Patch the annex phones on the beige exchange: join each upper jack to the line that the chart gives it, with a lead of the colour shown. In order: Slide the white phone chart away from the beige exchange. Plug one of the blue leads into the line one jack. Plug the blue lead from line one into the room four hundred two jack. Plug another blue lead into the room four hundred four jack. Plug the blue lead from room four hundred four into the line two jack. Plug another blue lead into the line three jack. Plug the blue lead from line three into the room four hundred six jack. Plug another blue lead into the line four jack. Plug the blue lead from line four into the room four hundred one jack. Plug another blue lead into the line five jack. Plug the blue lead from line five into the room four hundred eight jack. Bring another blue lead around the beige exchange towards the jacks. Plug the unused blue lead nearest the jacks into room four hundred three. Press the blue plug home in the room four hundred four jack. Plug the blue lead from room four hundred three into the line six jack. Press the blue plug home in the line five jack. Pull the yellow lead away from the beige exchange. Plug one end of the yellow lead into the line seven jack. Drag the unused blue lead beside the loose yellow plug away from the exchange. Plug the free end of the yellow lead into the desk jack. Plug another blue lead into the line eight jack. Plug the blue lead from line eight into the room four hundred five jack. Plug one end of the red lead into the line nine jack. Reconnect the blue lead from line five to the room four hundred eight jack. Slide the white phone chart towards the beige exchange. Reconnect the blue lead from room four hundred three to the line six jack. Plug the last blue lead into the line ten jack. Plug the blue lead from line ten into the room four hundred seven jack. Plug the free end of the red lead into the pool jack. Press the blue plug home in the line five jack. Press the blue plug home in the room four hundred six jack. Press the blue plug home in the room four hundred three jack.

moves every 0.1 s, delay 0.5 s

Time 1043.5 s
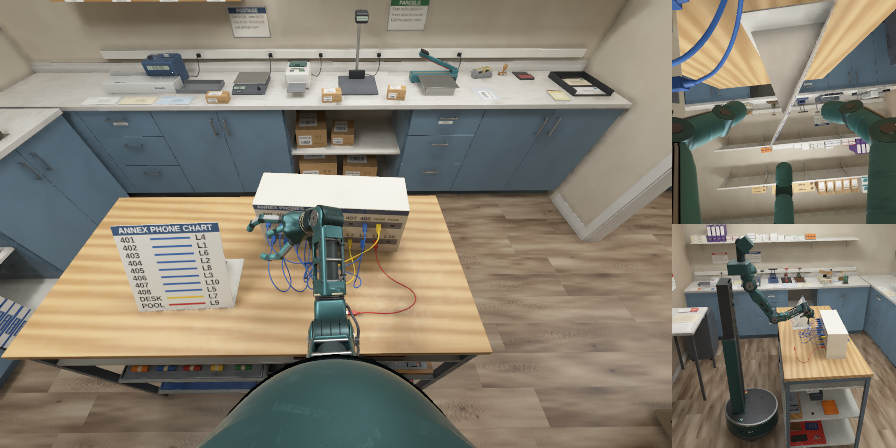C551 R446655361410543493481447417080t500451652i542524653m458524653e499640287 E500550

hold
R499501499
hold
R500500500
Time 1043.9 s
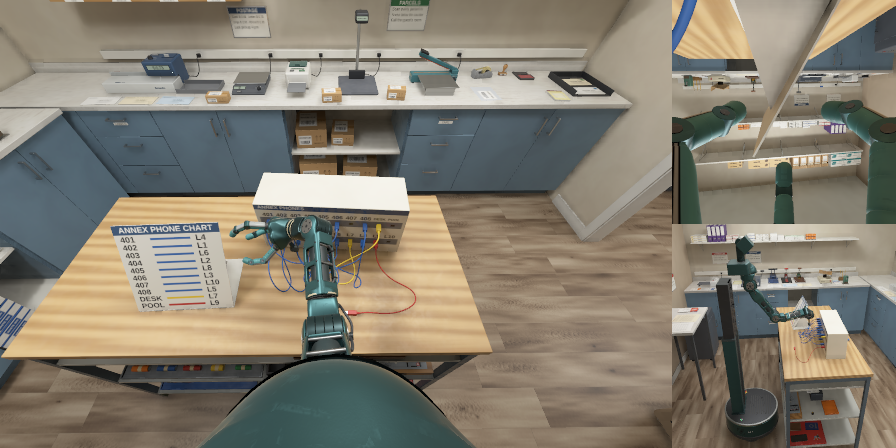C551 R433659360405526485500451413080t500451652i542524653m458524653e497639288 E500550

R494502500t500506500i495497500m505497500
R483504498t500511500i490494500m510494500
R474506496t500512500i490494500m511494500
R471507495t500504499i495497499m505497499
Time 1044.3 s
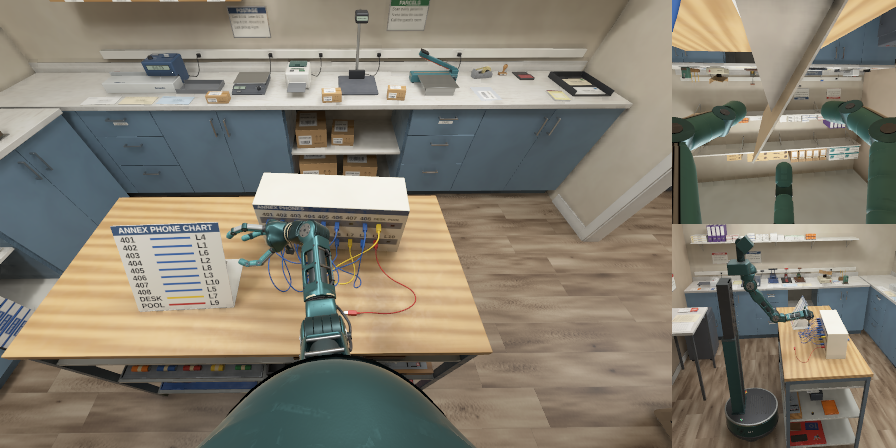C551 R430661360404523485502451413080t500451652i542524653m458524653e496639288 E500550

R473507495t500514496i482490494m518490494
R476505496t500503500i497498500m503498500
R482504497t500510498i488493496m513493496
R487502498t500497502i505503502m494503502
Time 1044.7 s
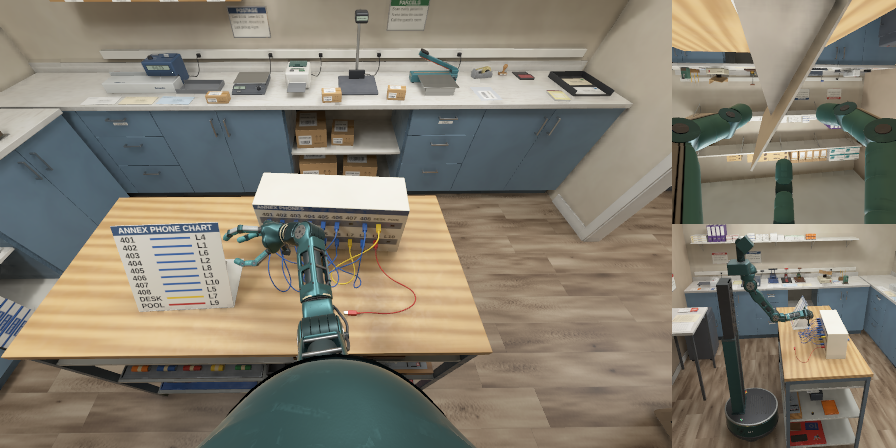C551 R426662359404523485502451413065t500459653i535520653m465520653e494639288 E500550

R492502499i505503502
Rt500495502
Rm497502501
hold
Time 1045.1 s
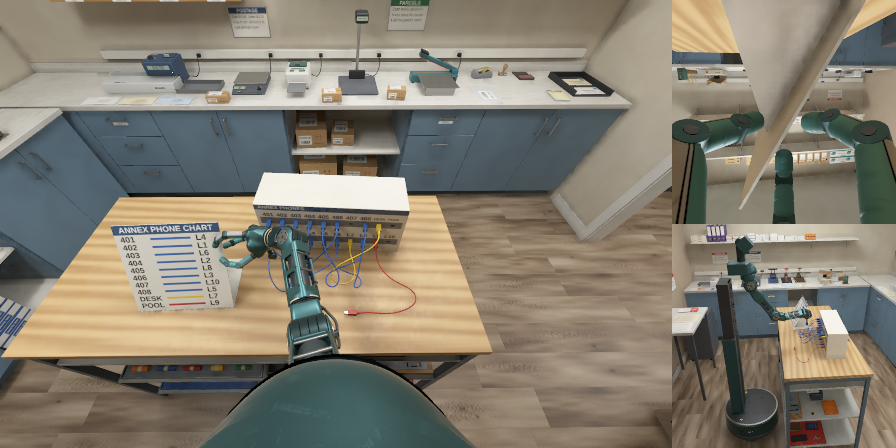C551 R415664357404523485502451413042t500469651i525514651m476514651e490638287 E500550

hold
Rt500505500i496498500m504498500
hold
Rt500506500i496498500m504498500
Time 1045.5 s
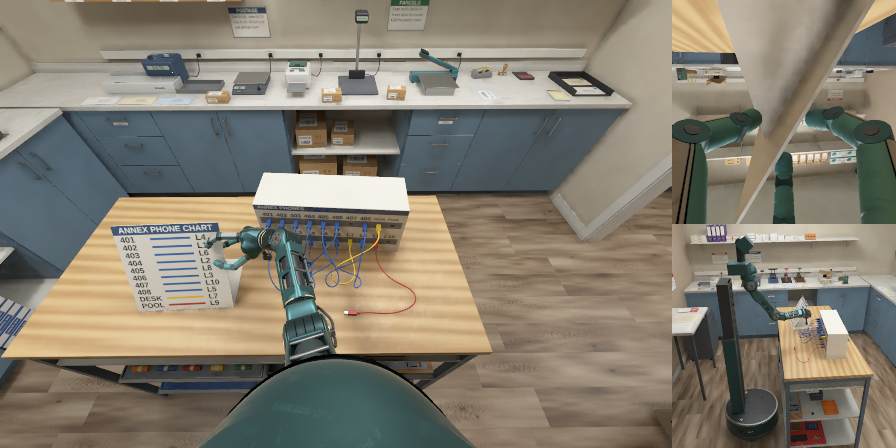C551 R412665357404523485502451413050t500467653i528516652m471517652e488638287 E500550

Rt500505500i496498500m504498500
Rt500505500i496498500m504498500
Rt500505500i496498500m504498500
Rt500505500i496498500m504498500
Rt500505500i496498500m504498500
Rt500505500i496498500m504498500
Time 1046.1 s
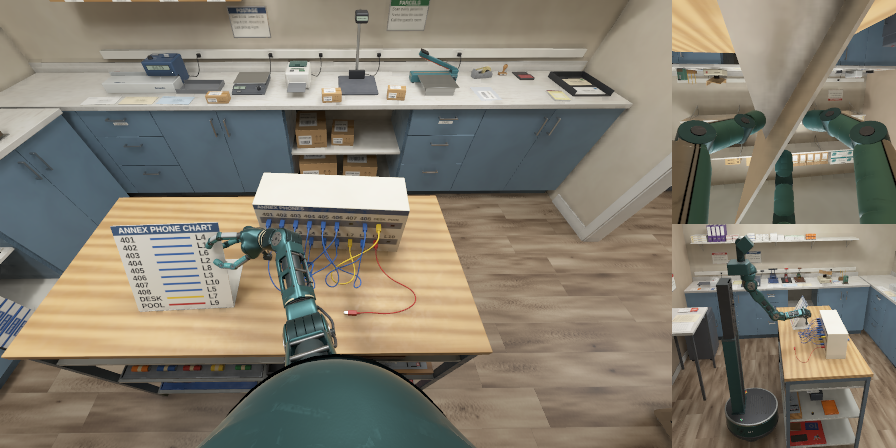C551 R412665357404523485502451413041t500472653i525515652m474515652e488638287 E500550

Rt500505500i496498500m504498500
Rt500505500i496498500m504498500
Rt500505500i496497500m504498500
Rt500505500i496497500m504498500
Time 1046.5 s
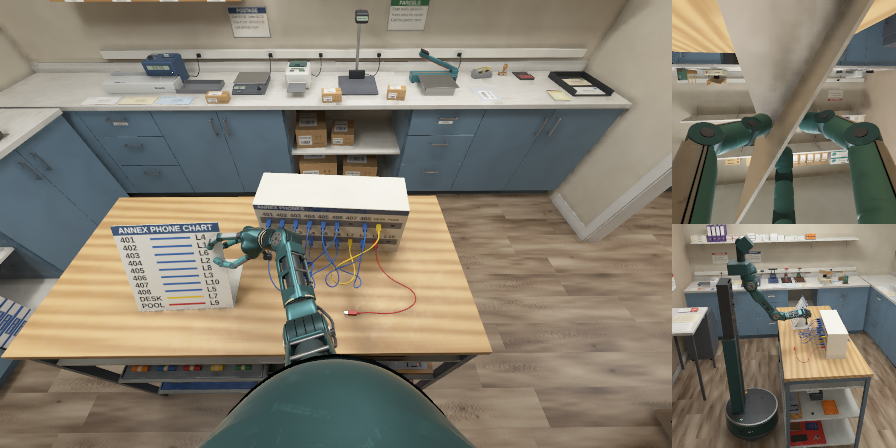C551 R412665357404523485502451413030t500478653i521512652m479512652e488638287 E500550

Rt500505500i496497500m504498500
Rt500505500i495497500m504498500
Ri495497500m504497500
Rt500500499i494497499m500500499
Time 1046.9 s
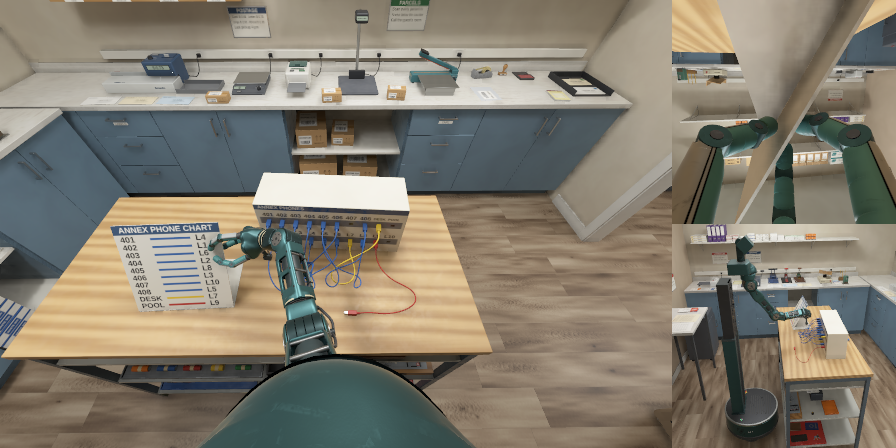C551 R412665357404523485502451413019t500485653i516509653m483510652e488638287 E500550

Ri493496499
Ri493496499
Rt500509496i491495494m508495496
Rt500516493i485491489m516491492
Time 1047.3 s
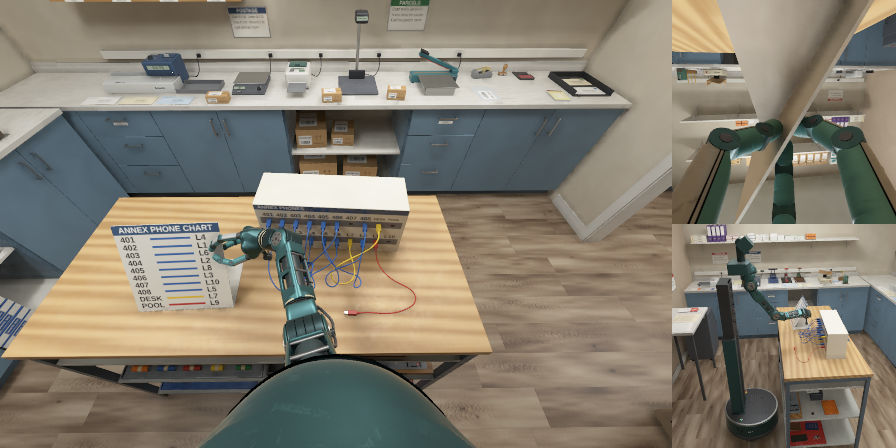C551 R412665357404523485502451413009t500490653i512507653m487507653e488638287 E500550

R500499500t500520490i480488484m520488488
R500498500m516491490
R502498500i482489486m514492491
R507498500m515491490
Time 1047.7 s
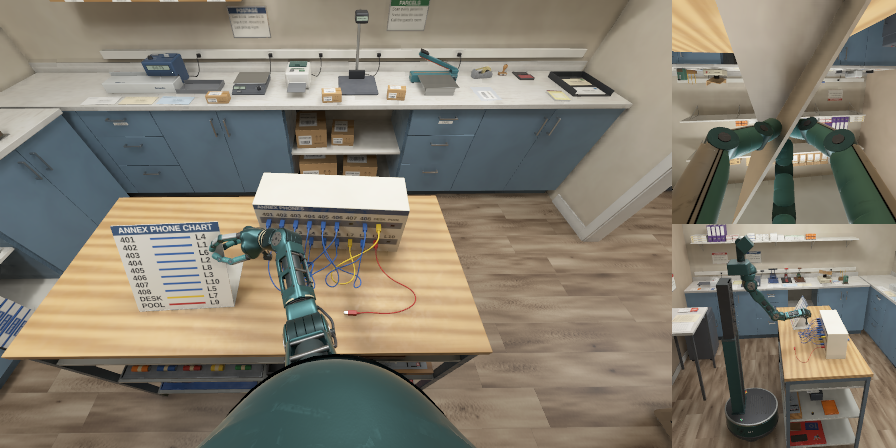C551 R412665357404523485502451413007t500488653i509505654m488507652e488638287 E500550

R512499500
R516499500
R519499499
R523499499
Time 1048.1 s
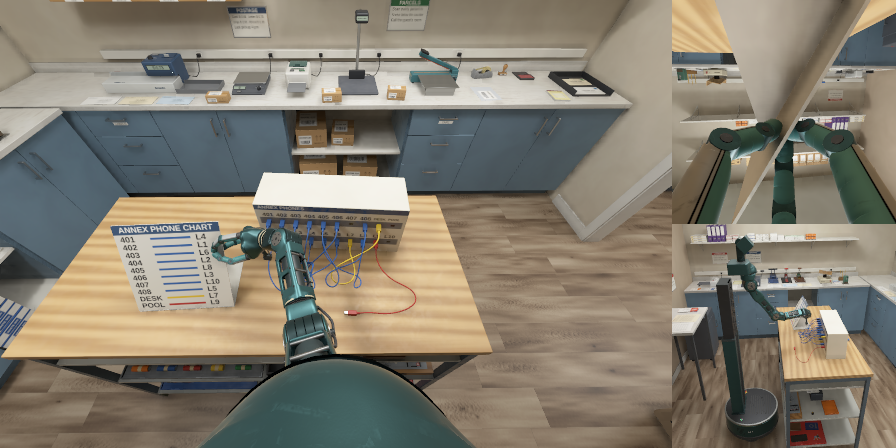C551 R412665357404523485502451413000t500490653i506504652m494504650e488638287 E500550

R525499499
R526499499
R526500499
R525500499
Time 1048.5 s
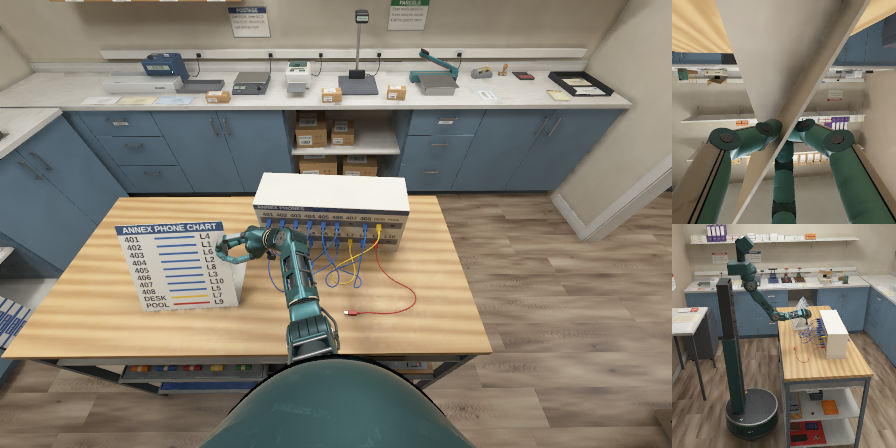C551 R417665357404523485502451413000t500490653i506504652m494504650e490639287 E500550

R522500499
R520500499
R517500500
R513500500500499501500
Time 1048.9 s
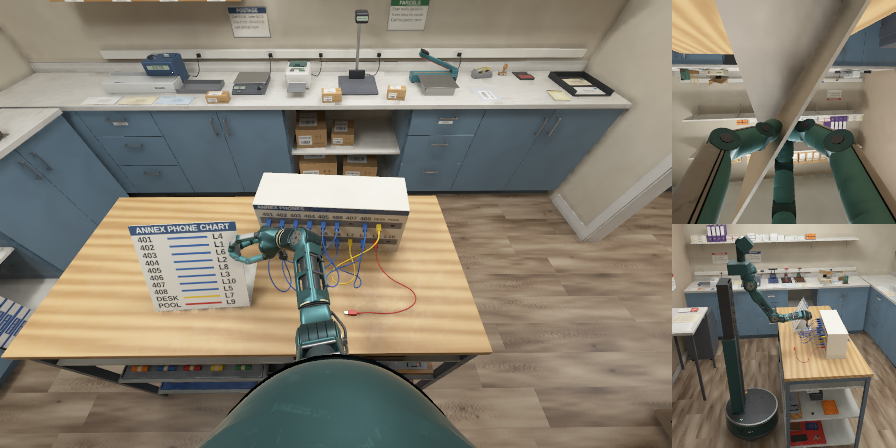C551 R426664357404523485501451413000t500490653i506503652m494504650e494640285 E500550

R509500500
hold
hold
hold
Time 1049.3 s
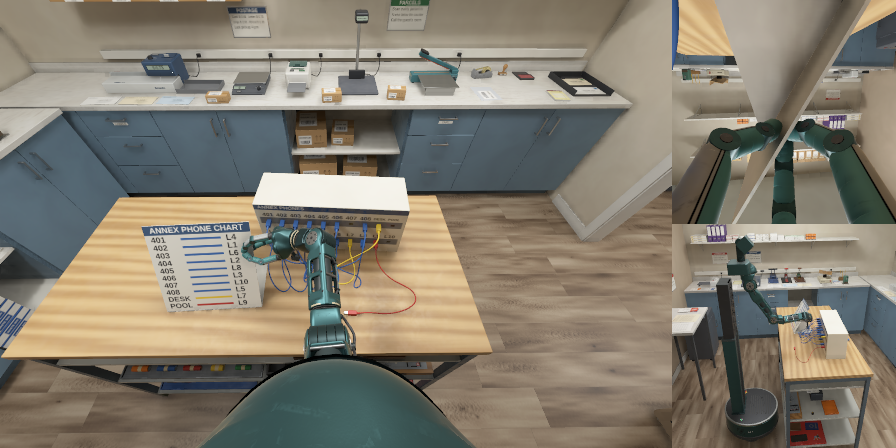C551 R436665357404523485501451413000t500490653i506503652m494504650e498641284 E500550

hold
R502500499
R505501499
R509500499
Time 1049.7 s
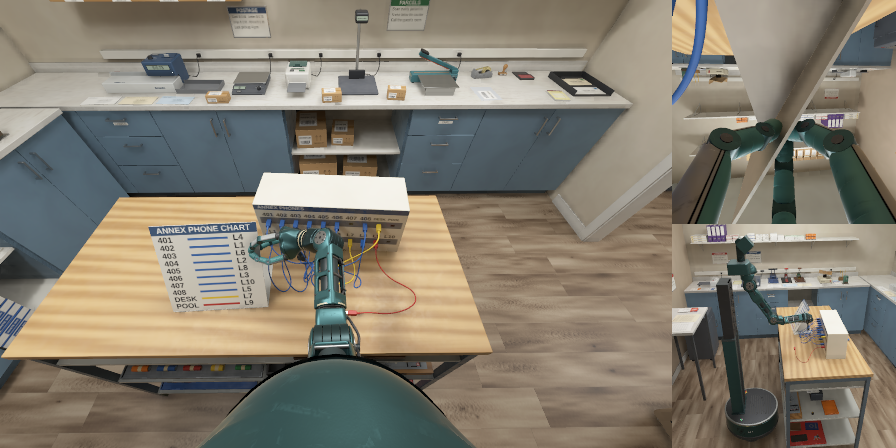C551 R440665357404522485503451413000t500490653i506503652m494504650e500641284 E500550

R512499500
R514499500
R515499499
R514499499
R511499499
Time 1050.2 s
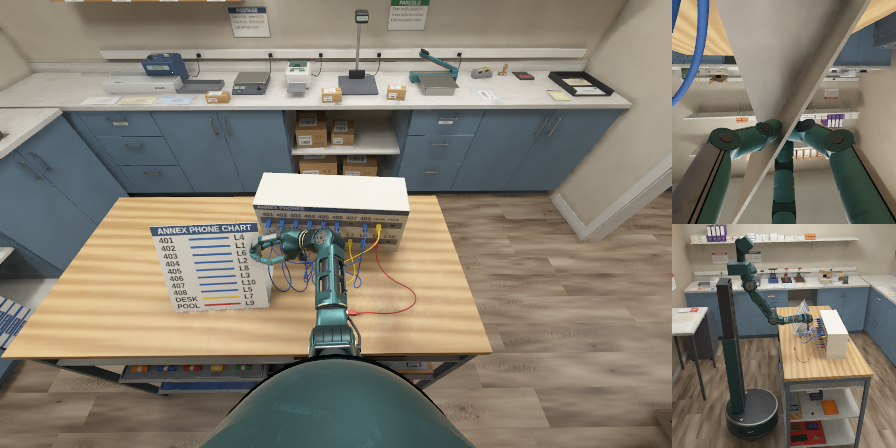C551 R441665356404522485503451413000t500490653i506503652m494504650e500641284 E500550

R507500499
hold
hold
hold
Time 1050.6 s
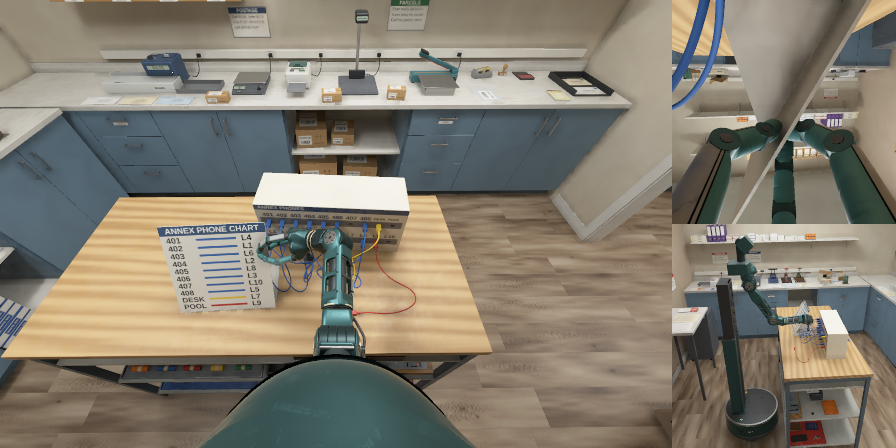C551 R447665356404522485502451413000t500490653i506503652m494504650e502642284 E500550

hold
Rt500510495i491494494m508495495
Rt500499500i499500500m501500500
Ri501500500m499500500
Rt500499500i501501500m499501500
Rt500499499i502501499m498501499
Rt500498499i502501499m498501500
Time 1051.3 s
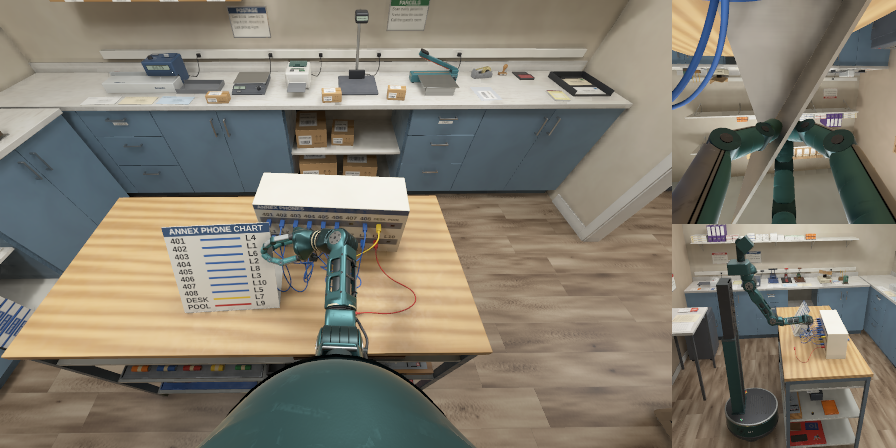C551 R449665356404522485503451413000t500489653i506504652m494504650e503642284 E500550

Rt500492499i508505500m490506501
Rt500487499i513507501m485508502
Rt500487499i515508501m484509502
Rm490506502
Rm496502501
hold
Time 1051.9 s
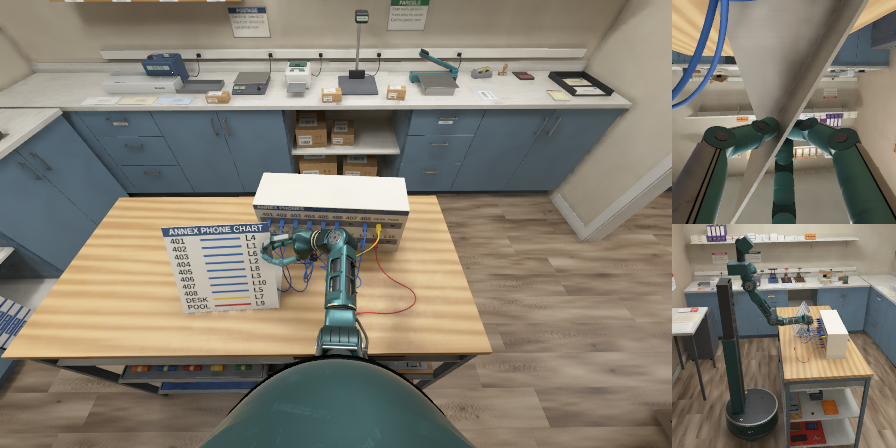C551 R449665356404522485503451413006t500486653i509505651m492505650e503642284 E500550

hold
hold
R509497501
R518494502
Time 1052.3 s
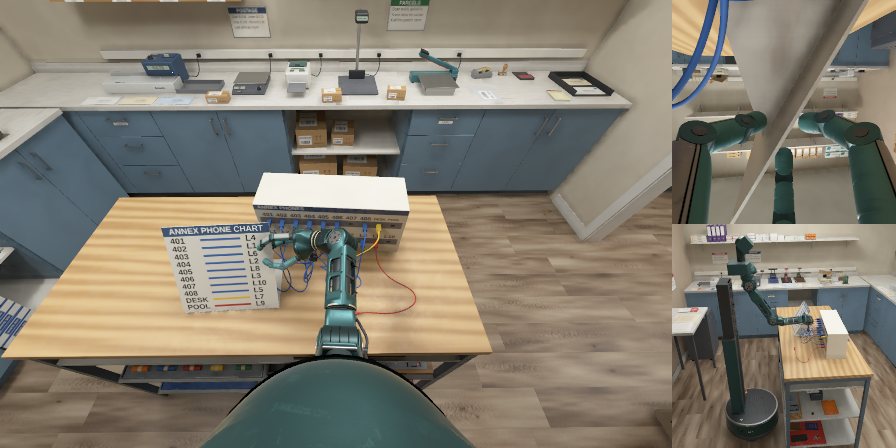C551 R449665356404522485503451413039t500472652i523513652m476514652e503642284 E500550

R530489502500501499500
R536485501499502499500
R534482501495506499500
R526482501492510498500
R520485502490512497500
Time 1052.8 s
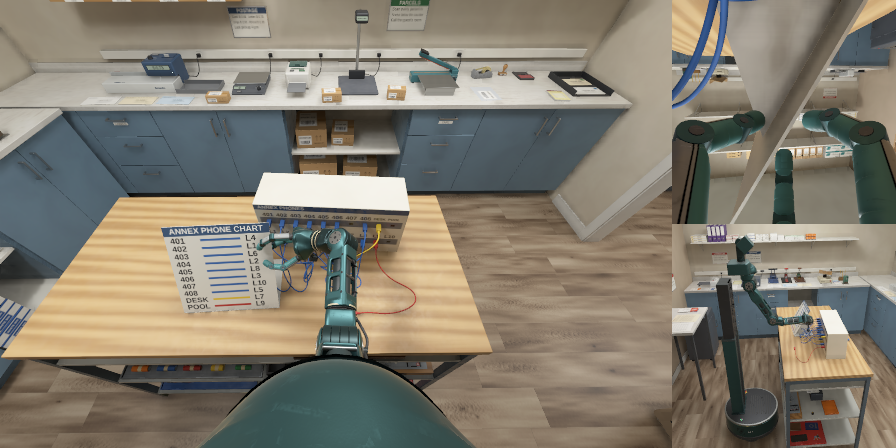C551 R450664356404522485503451413042t500471652i525514652m475514652e504642284 E500550

R517488503491513496500
R514490504491514497500
R512491504492514497500
R510492505493515497500
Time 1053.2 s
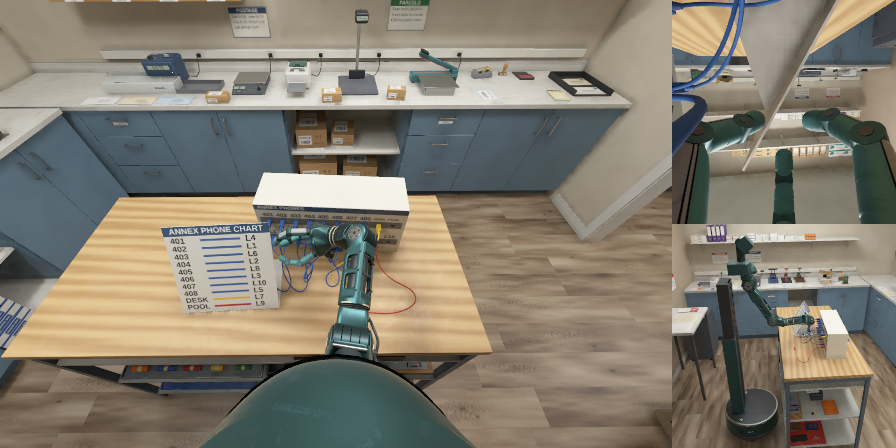C551 R463659357403523488498449414042t500471652i525514652m475514652e509641284 E500550

R508493505494515496500
R506494505494515497500
R505494506495516497500
R504494506496516497500
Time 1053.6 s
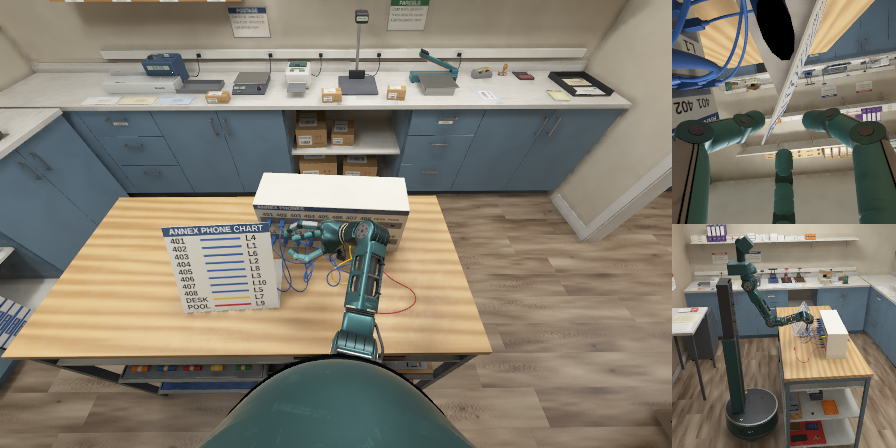C551 R471653359404527503480439424042t500471652i525514652m475514652e510643281 E500550

R503493506496517497500
R503492505496517497500
R503491503497518497500
R504489502498518497500
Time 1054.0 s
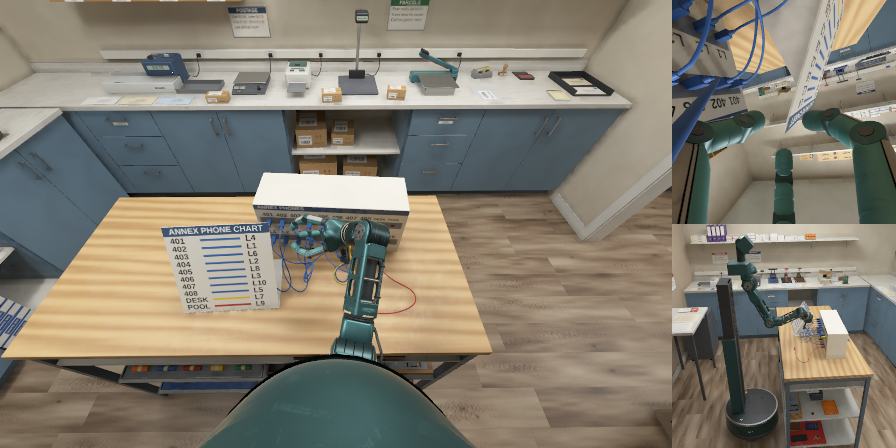C551 R474651362408533521462433436042t500471652i525514652m475514652e509644278 E500550

R504487501497519497500
R504487500497520497500
R504488499497520497500
R505487497496520498500
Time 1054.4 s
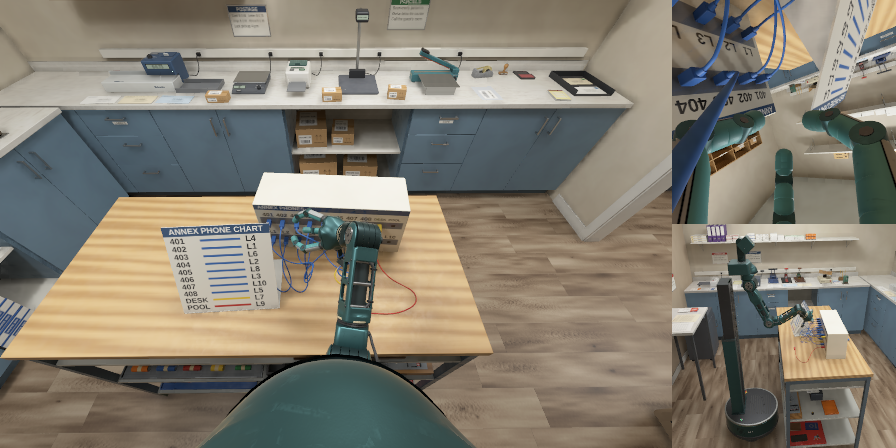C551 R475649365415536539448431449042t500471652i525514652m475514652e507645274 E500550

R504486495496520498500
R505486494495520499500
R506485493495520499500
R507486492494520499500
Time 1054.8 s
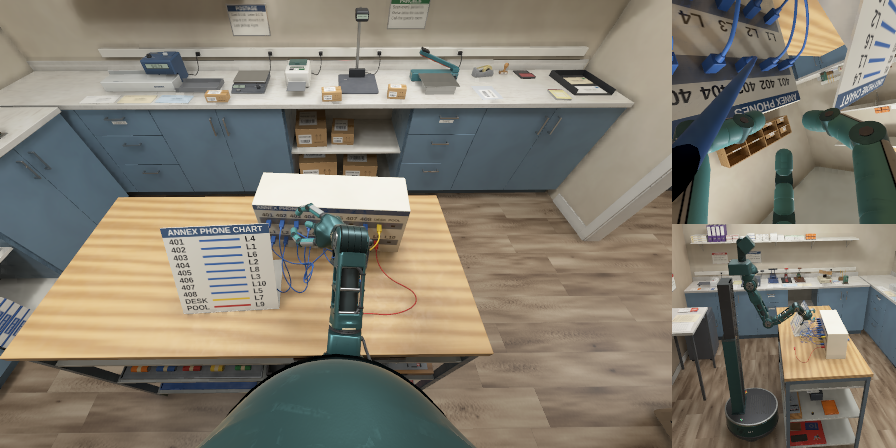C551 R476646369426534558439431462042t500471652i525514652m475514652e505647270 E500550

R506485491494519500500
R505486491494516499500
R502485490494511498500
R500485490493506498500
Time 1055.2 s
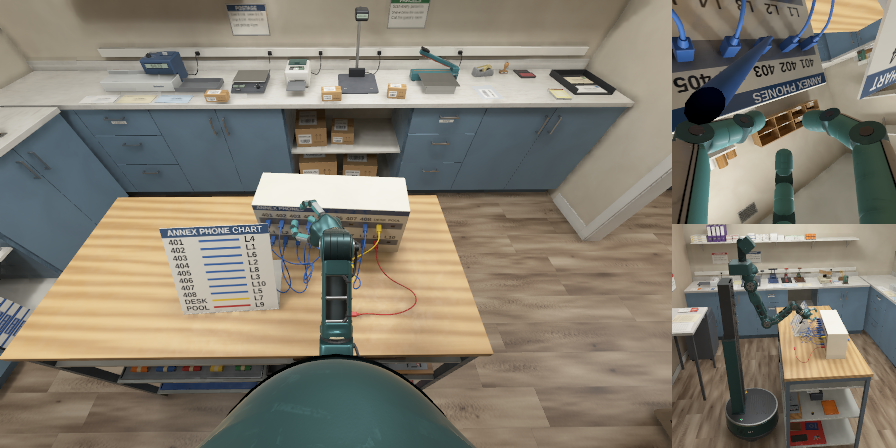C551 R478643372441529575434429476042t500471652i525514652m475514652e502648266 E500550

hold
hold
hold
hold
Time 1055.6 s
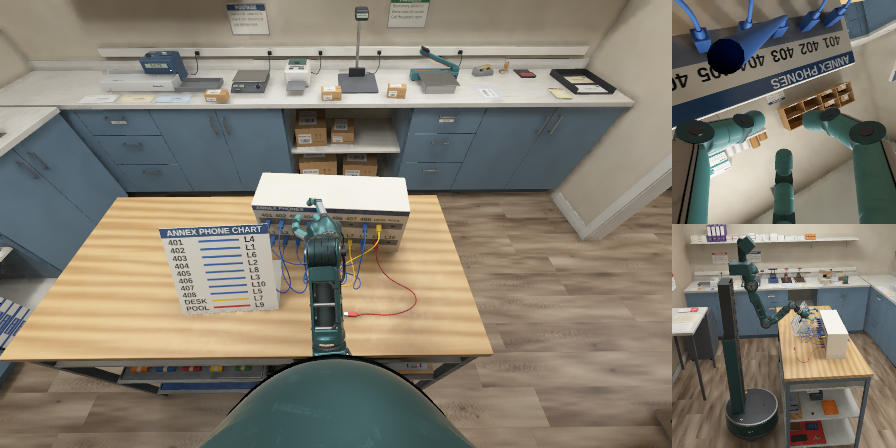C551 R482642373457525587433426489042t500471652i525514652m475514652e500649263 E500550

R499494492
hold
hold
hold
